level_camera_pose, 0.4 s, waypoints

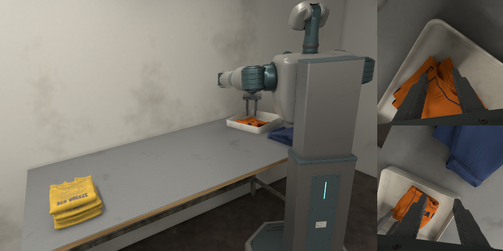R 521 445 1565, -13 97 18, -53 9 -84, 50. L 420 623 1853, -3 100 0, 100 3 -9, 46. Base. Camera 665, -3 34 94, 100 8 0
R630611641487597518447509416050 L605656713497600500600503491046 B500500500

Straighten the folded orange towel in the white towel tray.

L605648713497600500600503491075
